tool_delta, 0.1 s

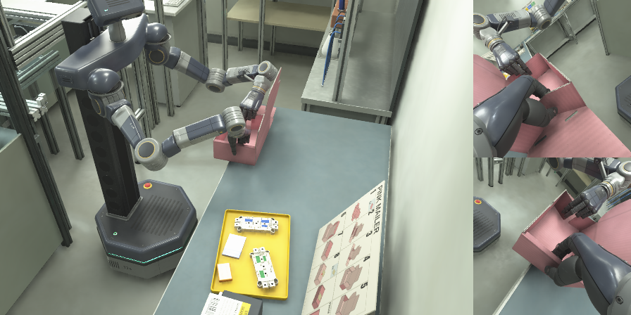R -5 1048 1293, -1 100 -7, 18 7 98, 3, tips 16 38 123, 20 56 125, 4 55 123, -10 44 57, -22 41 51. L 29 1067 1508, -19 97 -18, 45 24 86, 0, tips 13 -43 122, 25 -51 126, 5 -55 126, -10 -43 55, -21 -43 50. Base. Camera 1954, 0 64 77, 100 0 0

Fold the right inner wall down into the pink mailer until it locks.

R497497503499501502497t502529485i501483492m501488493r500499500l500500500 L500511518501507497500t508462476i491524487m499522487r500501501l500501500 B500500500
